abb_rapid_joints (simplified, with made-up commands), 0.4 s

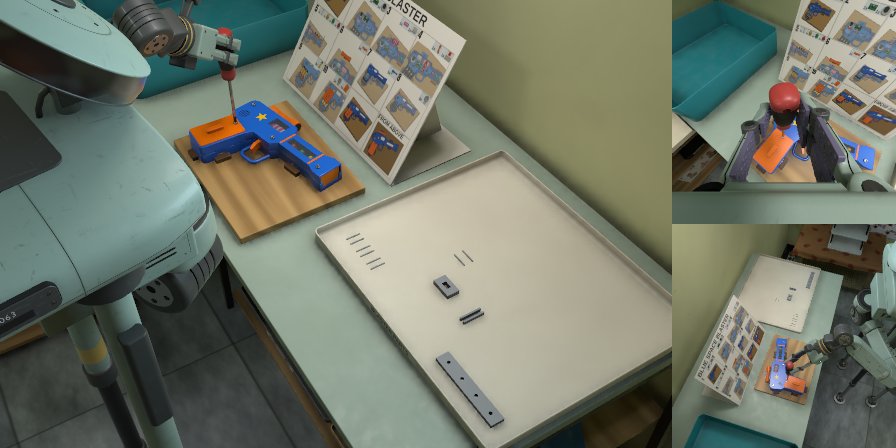R joints -118 85 50 132 100 83 -39, 540 353 236, 69 36 -62, 47 -88 1, 32. Torso joints 556. Base. Camera -41 -734 1004, 43 56 -71, 78 -62 -3
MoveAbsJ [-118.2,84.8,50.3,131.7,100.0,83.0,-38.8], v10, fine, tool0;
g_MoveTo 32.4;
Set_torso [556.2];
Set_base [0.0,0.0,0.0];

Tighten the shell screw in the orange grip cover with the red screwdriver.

MoveAbsJ [-116.9,76.4,47.6,119.9,82.4,81.8,-2.7], v150, fine, tool0;
g_MoveTo 0.0;
